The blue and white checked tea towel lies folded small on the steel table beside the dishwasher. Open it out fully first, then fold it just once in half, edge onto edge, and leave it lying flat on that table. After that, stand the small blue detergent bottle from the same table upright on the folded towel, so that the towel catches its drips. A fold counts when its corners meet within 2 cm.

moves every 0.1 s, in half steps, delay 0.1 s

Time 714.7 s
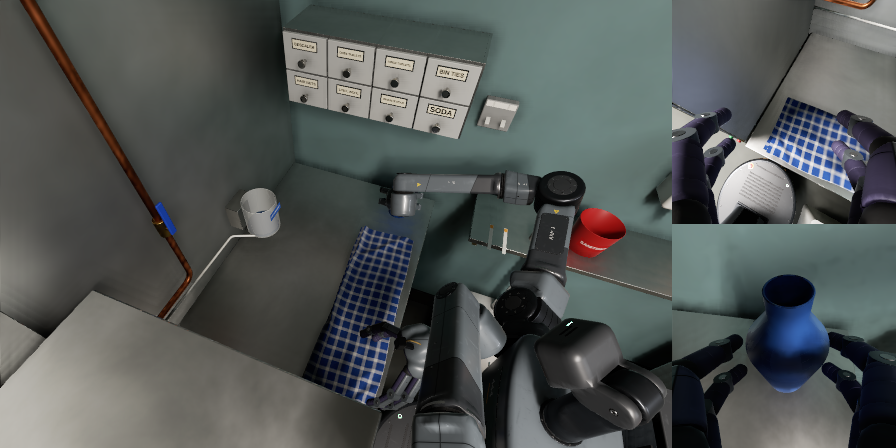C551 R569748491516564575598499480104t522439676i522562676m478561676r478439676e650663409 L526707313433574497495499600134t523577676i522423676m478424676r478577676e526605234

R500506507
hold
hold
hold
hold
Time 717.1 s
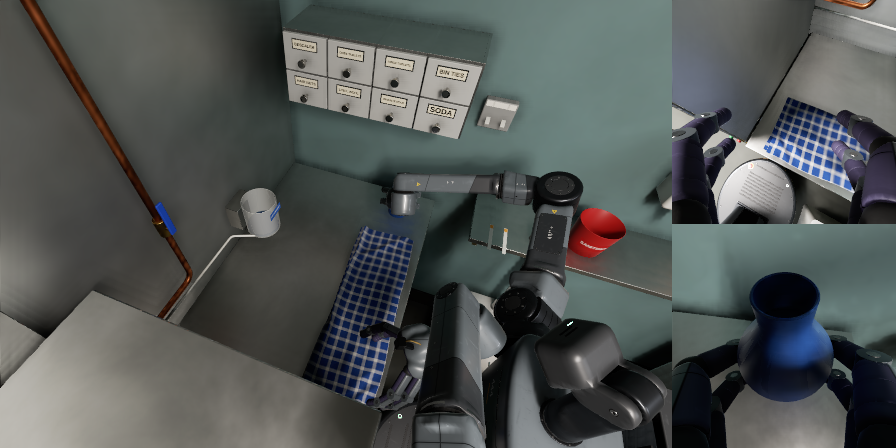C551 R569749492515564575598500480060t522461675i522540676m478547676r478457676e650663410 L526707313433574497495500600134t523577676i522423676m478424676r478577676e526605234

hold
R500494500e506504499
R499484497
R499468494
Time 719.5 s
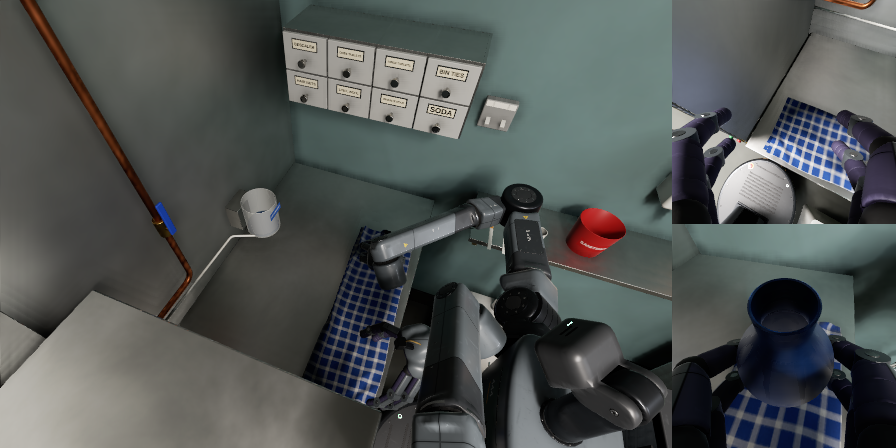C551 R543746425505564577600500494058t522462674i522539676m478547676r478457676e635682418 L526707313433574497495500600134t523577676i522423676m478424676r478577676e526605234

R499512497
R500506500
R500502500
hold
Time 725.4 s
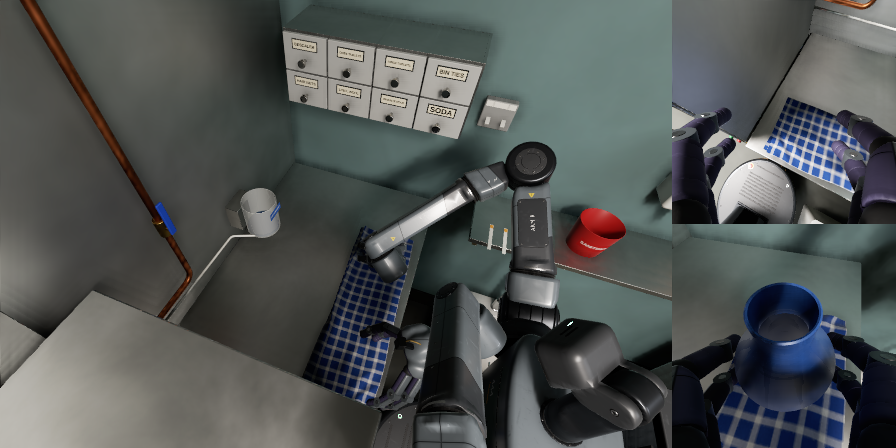C551 R543749426504571571600500494104t522438676i522561676m478562676r478439676e620638409 L526707313433574497495500600134t523577676i522423676m478424676r478577676e526605234

R499486486e495482490
R499474476
R499464464
R497454458
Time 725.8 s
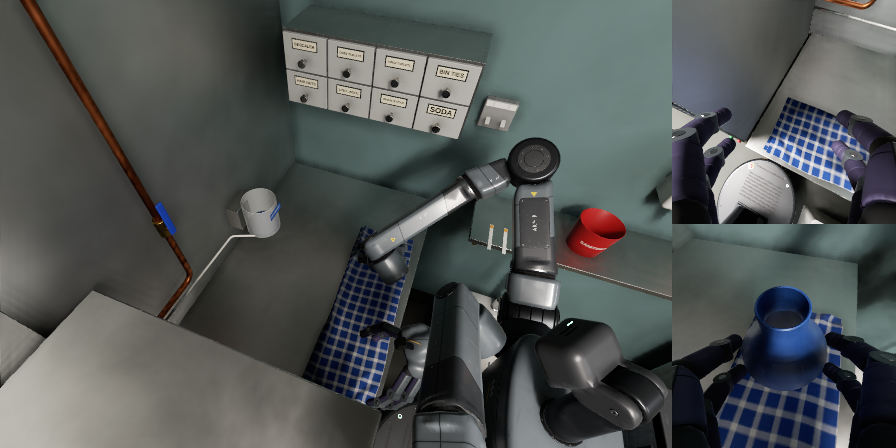C551 R543744422504571570600500494104t522438676i522561676m478562676r478439676e618632406 L526707313433574497495500600134t523577676i522423676m478424676r478577676e526604234

R497450456498500499500
R496440460494500499500
R499434467488500500500
R498428473485500502500
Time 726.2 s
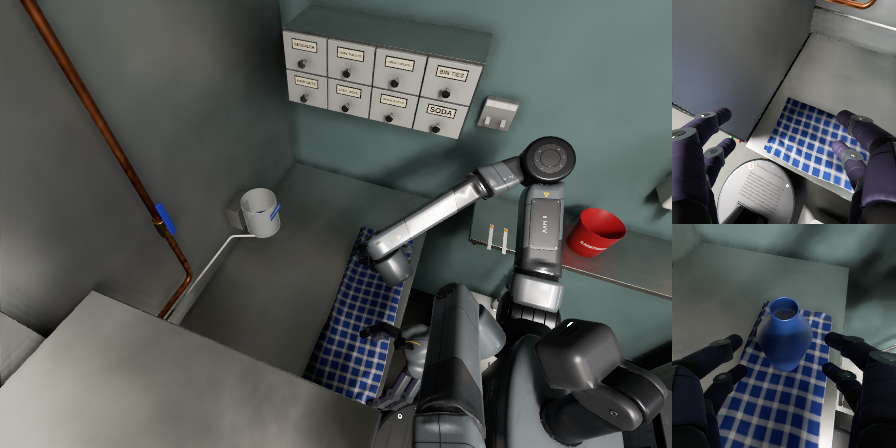C551 R543730412503574567600500495104t522438676i522561676m478562676r478439676e626629402 L526707313433575497495500600134t523577676i522423676m478424676r478577676e526604234

R499422476483502501500
R498422477483502501500
R498426477484500499500
R497440482487500499500
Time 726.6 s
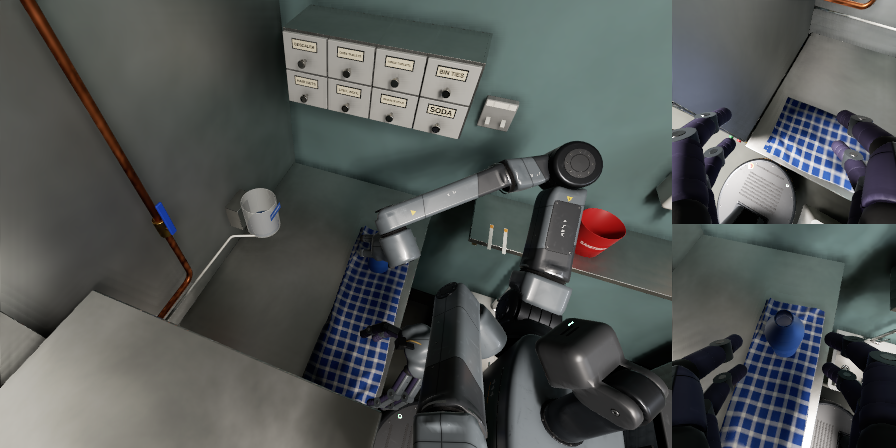C551 R542713406503582557600500495104t522438676i522561676m478562676r478439676e637631400 L526707313433574497495500600134t523577676i522423676m478424676r478577676e526605234

R498458487490500501500
R500478496
R500492500498502499500
hold
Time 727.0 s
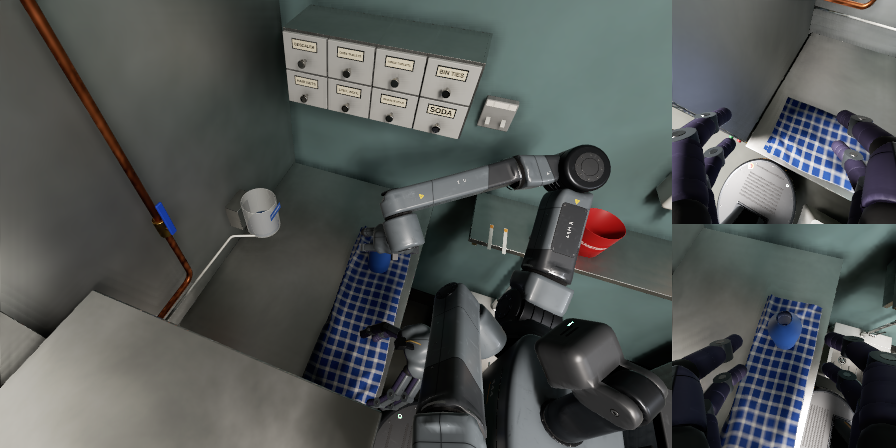C551 R542708404503585553600500494104t522438676i522561676m478562676r478439676e640632400 L526707313433574497495500600134t523577676i522423676m478424676r478577676e526604234

hold
hold
hold
hold
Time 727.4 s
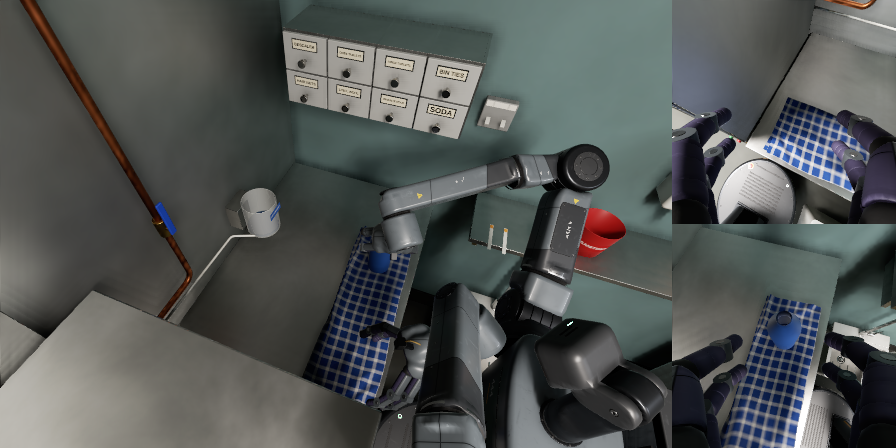C551 R542708404503585553600500494104t522438676i522561676m478562676r478439676e639631400 L526707313433574497495500600134t523577676i522423676m478424676r478577676e526604234

R502502501
hold
hold
hold
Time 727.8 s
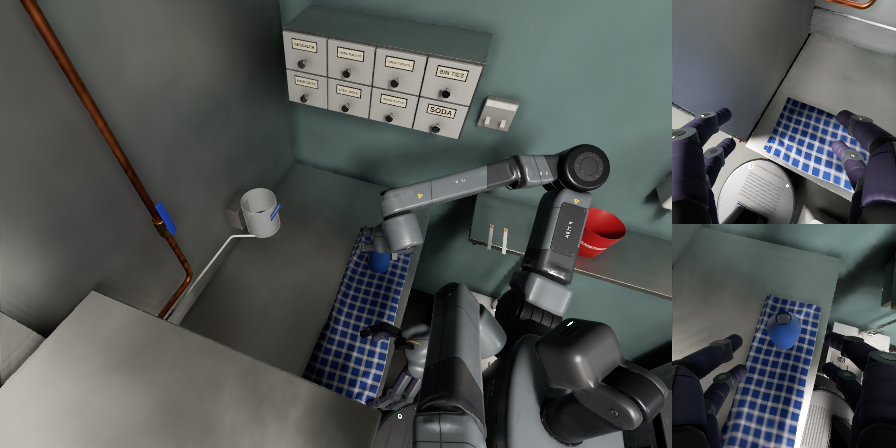C551 R542708404503585553600500494104t522438676i522561676m478562676r478439676e640632400 L526707313433574497495500600134t523577676i522423676m478424676r478577676e526604234

hold
hold
hold
hold
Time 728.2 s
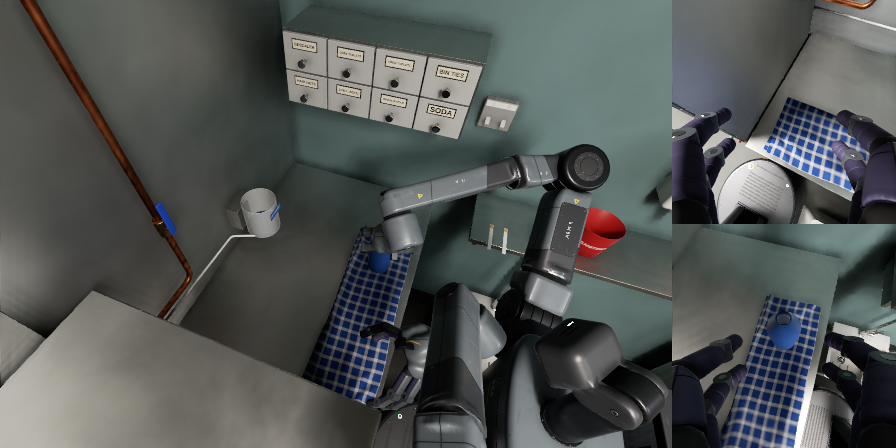C551 R542708404503585553600500494104t522438676i522561676m478562676r478439676e640631400 L526707313433574497495500600134t523577676i522423676m478424676r478577676e526604234

hold
hold
hold
hold
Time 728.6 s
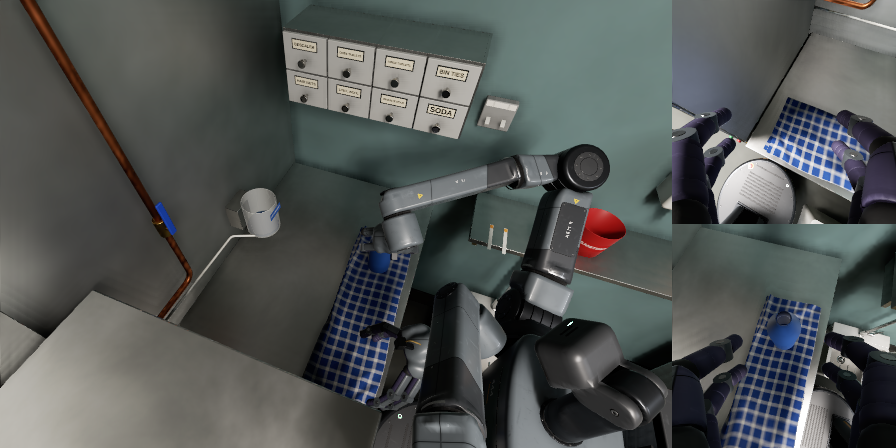C551 R542708404503585553600500494104t522438676i522561676m478562676r478439676e640631400 L526707313433574497495500600134t523577676i522423676m478424676r478577676e526604234

done
